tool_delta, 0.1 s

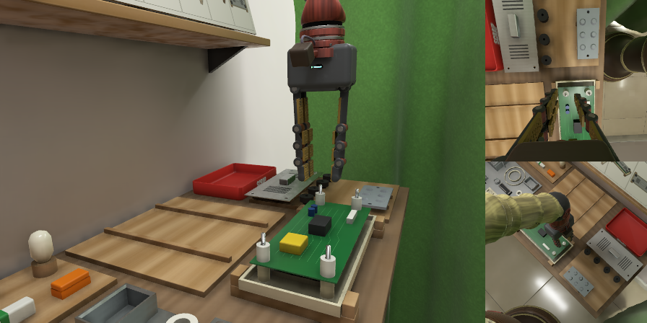R 119 132 525, 1 100 -1, 88 -1 -47, 34. Camera 1056, -1 22 97, 100 3 0

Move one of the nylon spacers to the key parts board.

R500501505500500500493
